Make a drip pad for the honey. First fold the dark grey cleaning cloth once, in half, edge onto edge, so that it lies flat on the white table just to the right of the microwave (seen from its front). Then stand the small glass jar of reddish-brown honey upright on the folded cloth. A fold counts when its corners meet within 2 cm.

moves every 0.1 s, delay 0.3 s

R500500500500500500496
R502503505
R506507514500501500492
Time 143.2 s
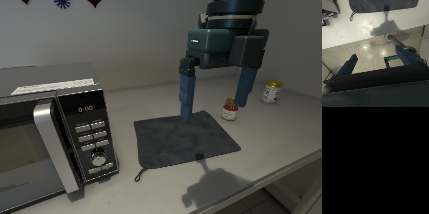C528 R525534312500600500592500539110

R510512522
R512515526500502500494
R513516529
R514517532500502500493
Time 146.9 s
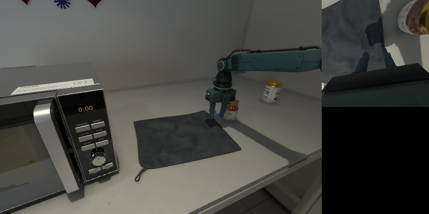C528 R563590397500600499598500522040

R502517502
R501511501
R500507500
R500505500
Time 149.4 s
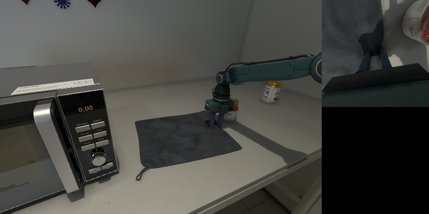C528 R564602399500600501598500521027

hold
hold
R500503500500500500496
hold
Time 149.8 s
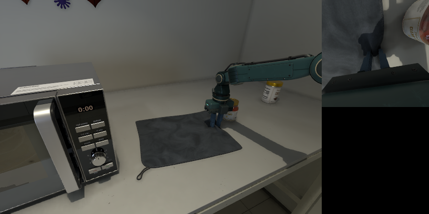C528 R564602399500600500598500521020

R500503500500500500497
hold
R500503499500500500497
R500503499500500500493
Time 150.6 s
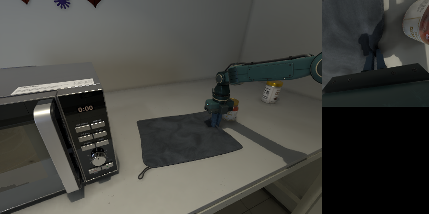C528 R564602399500600501598500521009

hold
R500503500500500500497
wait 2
R500503499500500500504
R500503499500500500490
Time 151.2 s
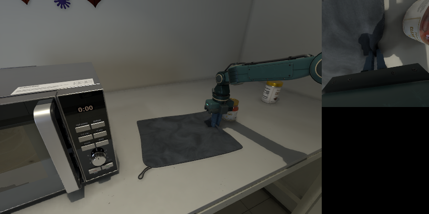C528 R564602399500600500598500521009

hold
hold
hold
hold
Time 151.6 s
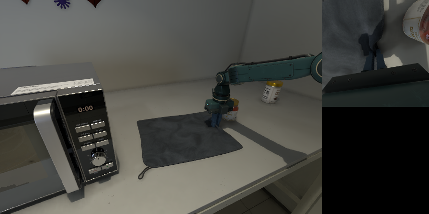C528 R564602399500600501598500521008

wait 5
R500500499
R499498499
R497494499
R495490499
R493486498
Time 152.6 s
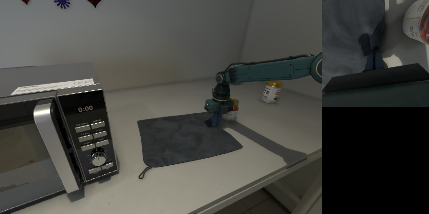C528 R564602399500600501598500521004

R491484497
R489482497
R488481497
R487481496
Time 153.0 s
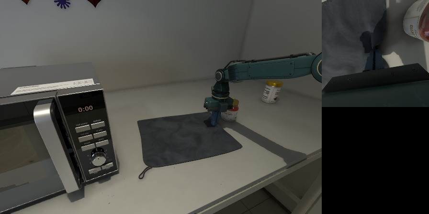C528 R562599398500600500598500521004

R485481495
R484482495
R483482495
R483482495
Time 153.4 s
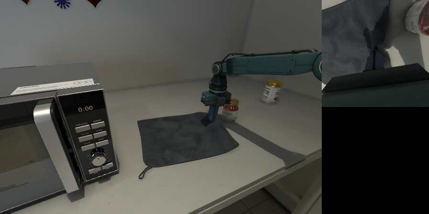C528 R557591397500600500598500521004

R482482495
R483483495
R483484496
R483484496
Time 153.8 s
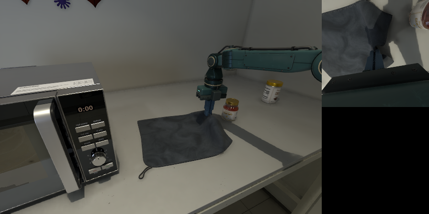C528 R551584395500600500598500521004

R484484496
R485485495
R486487496
R489490497
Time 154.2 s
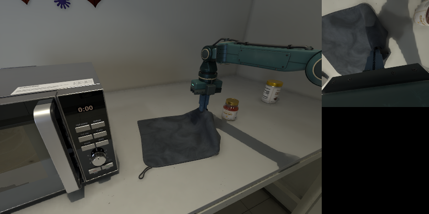C528 R545578393500600500598500521004

R491493498
R495496498
hold
hold
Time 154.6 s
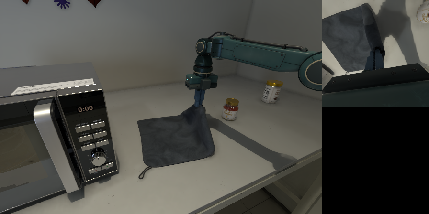C528 R539572392500600500598500521004

hold
hold
hold
hold
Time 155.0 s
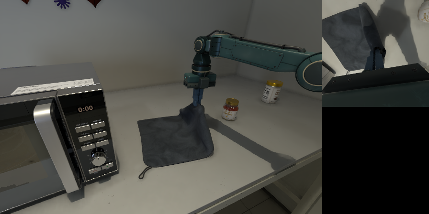C528 R537571391500600500598500521004

hold
hold
hold
hold
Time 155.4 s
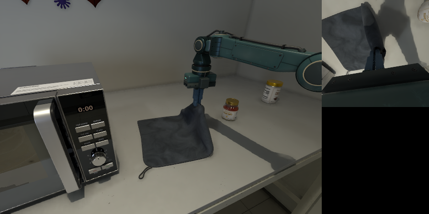C528 R537571391500600500598500521004

hold
hold
hold
hold
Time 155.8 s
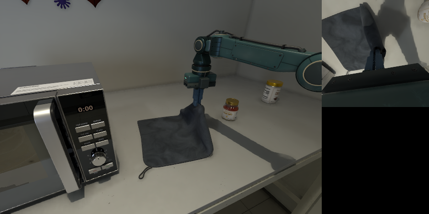C528 R537571391500600500598500521004

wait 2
R496497500500499500500
R491494500
R486492498
R484493497501500500500
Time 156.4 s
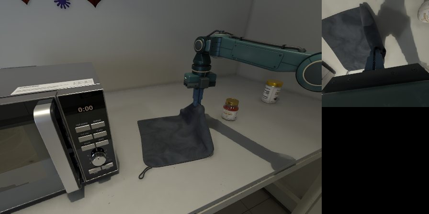C528 R537571391500600500598500521004

R481494495502500500500
R479497495503500501500
R477502494
R476506494502500501500
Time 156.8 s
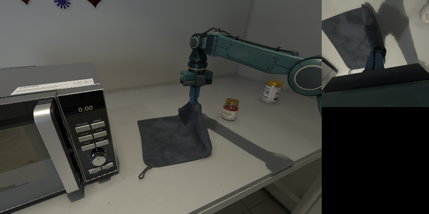C528 R533568391500600501598500522004

R476512494502500500500
R477515494502500501500
R478519494502500501500
R479519494
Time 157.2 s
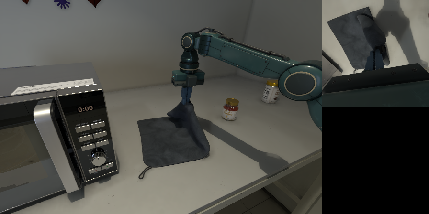C528 R524568389499600504598500522004

R480521494501500500500
R481521494501500501500
R482522495502500501500
R483521496
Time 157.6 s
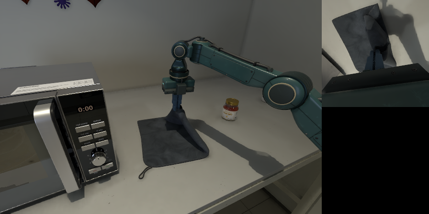C528 R516574387498600507597500522004

R485519496501500500500
R487517497
R489514498
R491511498
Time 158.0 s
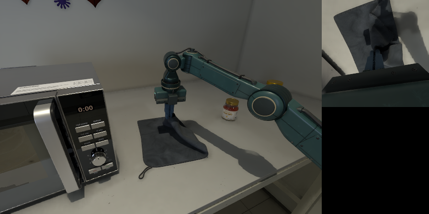C528 R508583384498600509597500522004

R494506499
R497502499501500500500
hold
R500500500
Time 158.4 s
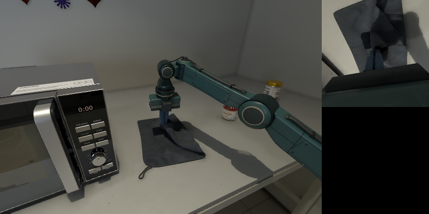C528 R503589383498600509597500522004

hold
R498502500
R495506499
R490509497
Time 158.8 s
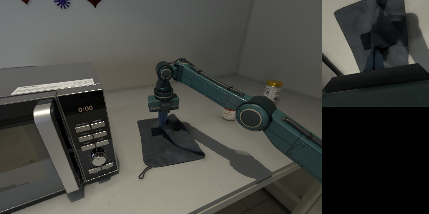C528 R502590383498599510597500522004

R488511497
R486512496
R486513496
R486512496
